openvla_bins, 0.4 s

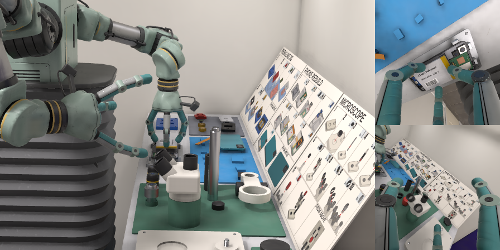R -108 -24 1211, 80 -6 60, 60 19 -78, 142, tips 0 -82 147, 71 41 147, -71 41 147. L -61 42 1819, -3 96 28, 1 28 -96, 53, tips 0 31 145, 33 -17 146, -32 -16 146. Base. Camera 1313, 3 -97 -25

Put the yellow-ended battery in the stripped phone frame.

128 128 128 128 128 128 255 128 128 128 128 128 128 128 128 128 127 129 128 128 128 128 70 128 128 128 128 128 128 128 128 128 128 128 128
